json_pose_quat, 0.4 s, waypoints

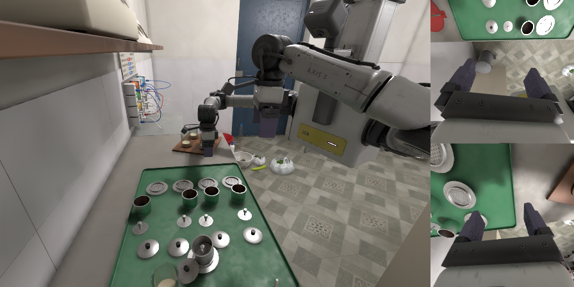R 461 -281 912, 0 0 -100, -33 -94 0, 76. L 475 71 1153, 0 0 -100, -52 -86 0, 94. Base. Camera 825 437 1329, -44 -79 -43, -88 48 2
{"right": {"position": [0.461, -0.281, 0.912], "rotation": [0.000, -0.986, 0.168, 0.001], "gripper": 0.076}, "left": {"position": [0.475, 0.071, 1.153], "rotation": [0.001, -0.964, 0.267, 0.001], "gripper": 0.094}, "base": [0.000, 0.000, 0.000]}

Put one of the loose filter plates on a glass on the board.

{"right": {"position": [0.508, -0.174, 0.860], "rotation": [0.001, -0.986, 0.168, 0.000]}, "left": {"position": [0.475, 0.071, 1.152]}}
